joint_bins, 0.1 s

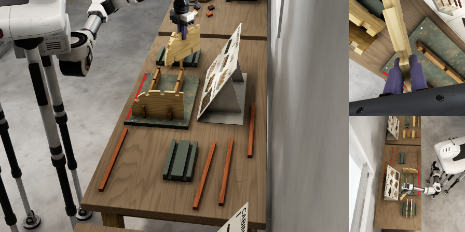R joints -70 108 77 92 72 101 121, 720 184 216, 1 0 -100, 54 -84 0, 12. Torso joints 581. Base. Camera 371 -1663 1125, 13 80 -58, 98 -18 -3

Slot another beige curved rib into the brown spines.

127 128 124 139 126 128 131 0 128 128 128 128
